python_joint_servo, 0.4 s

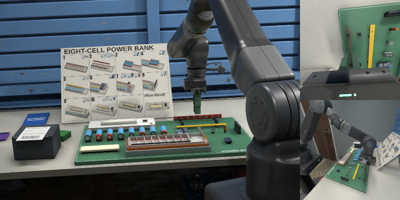R joints 1 59 59 0 61 -78, 696 -82 54, 0 0 -100, -97 23 0, 12. Torso joints 474. Camera -613 470 476, 93 -27 -26, -29 -96 -4
arm.servo_j([0.025, 1.038, 1.035, -0.003, 1.068, -1.363])
arm.gripper.move(0.012)
torso.move(0.474)

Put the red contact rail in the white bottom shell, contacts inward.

arm.servo_j([0.027, 1.037, 1.064, -0.006, 1.017, -1.371])
